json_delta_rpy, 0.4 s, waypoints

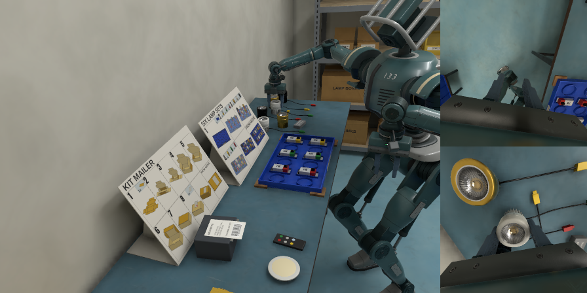R 307 -604 857, 0 0 -100, -81 59 0, 58. L 310 335 973, 0 0 -100, 70 -71 0, 39. Base. Camera 968 1135 1605, -16 -87 -47, -97 23 -10

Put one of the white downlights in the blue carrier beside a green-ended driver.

{"right": {"position": {"x": -56.7, "y": 43.0, "z": 129.3}, "grip": 0.49}, "left": {"position": {"x": -0.1, "y": 0.2, "z": 0.3}}, "base": {"forward": 0.1, "left": 0.0, "turn_left": 0.0}}
